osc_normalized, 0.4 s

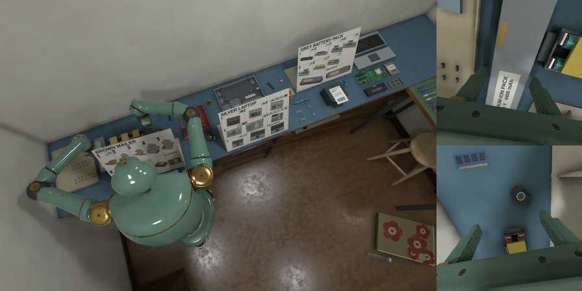R 554 -43 107, 0 0 -100, -100 0 0, 95. L 507 314 28, 0 0 -100, 1 -100 0, 70. Base. Camera -105 -274 1354, 29 -8 -95, -34 -94 -2

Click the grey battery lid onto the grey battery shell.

[0.000, 0.000, 0.000, 0.000, 0.000, 0.000, -0.73, -0.007, 0.008, -0.059, -0.001, 0.002, -0.013, -0.27, 0.000, 0.000, 0.000]
